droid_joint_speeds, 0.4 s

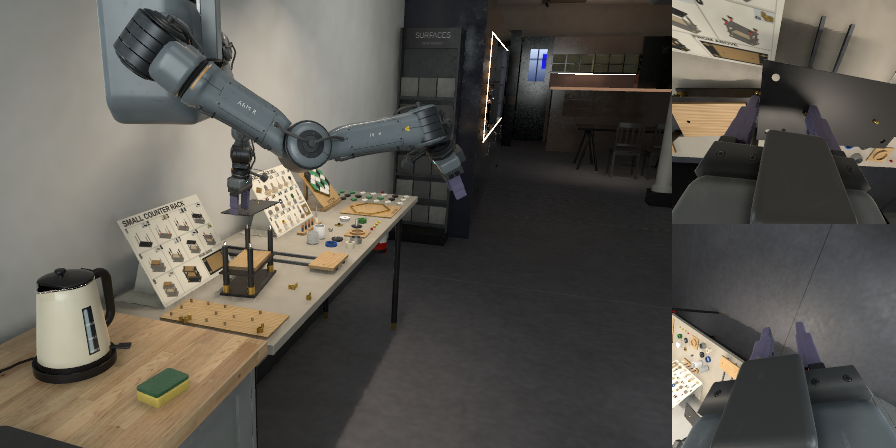R joints 51 -5 -23 54 -49 -57 70, 707 46 415, 46 37 -81, 18 -93 -32, 33. L joints 31 102 -106 101 -20 -7 -114, 66 639 213, -8 11 -99, 36 93 7, 68. Torso joints 785. Base. Camera 345 -1306 690, 4 96 -26, 100 -3 2

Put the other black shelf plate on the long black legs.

[0.01, -0.01, -0.01, -0.02, 0.02, 0.01, 0.00, 0.65, 0.00, 0.01, 0.01, -0.01, -0.01, 0.01, -0.01, 0.38, 0.000, -0.088, -0.213, -0.421]
